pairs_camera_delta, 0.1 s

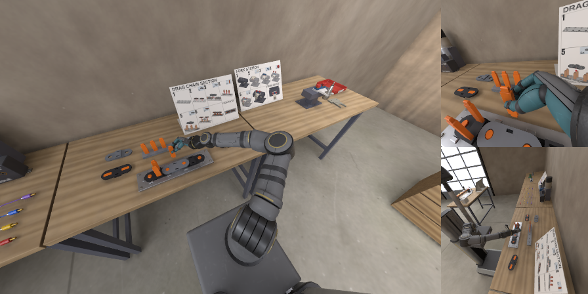R -248 15 759, -74 65 17, -44 -67 60, 6, tips 13 29 105, 18 47 106, 4 48 105. Base. Head -26 49. Camera 685, 0 -66 -75

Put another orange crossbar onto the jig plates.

position x=+8 y=+26 z=-11 rotation rx=-0.4 ry=-0.3 rz=-0.4 grip=-6 thumb thumb_x=+0 thumb_y=+3 thumb_z=-1 index index_x=+1 index_y=-2 index_z=-1 middle middle_x=+0 middle_y=-1 middle_z=+0 | head pan=+0.2 tilt=+0.0
